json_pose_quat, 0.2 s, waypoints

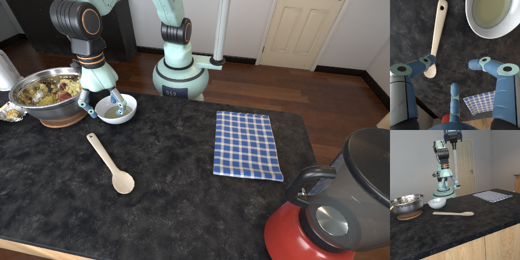R 526 -83 174, 0 0 -100, -65 76 0, 64, tips 0 -48 147, 31 18 139, -31 18 139. Camera 944 243 570, -69 -9 -72, -17 99 3
{"arm": {"position": [0.526, -0.083, 0.174], "rotation": [0.001, -0.346, 0.938, 0.002], "gripper": 0.064, "thumb": [0.000, -0.048, 0.147], "index": [0.031, 0.018, 0.139], "middle": [-0.031, 0.018, 0.139]}}

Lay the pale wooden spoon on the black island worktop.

{"arm": {"position": [0.548, -0.131, 0.167], "rotation": [0.004, -0.406, 0.914, -0.001], "gripper": 0.054, "thumb": [0.000, -0.036, 0.138], "index": [0.028, 0.016, 0.133], "middle": [-0.028, 0.016, 0.133]}}
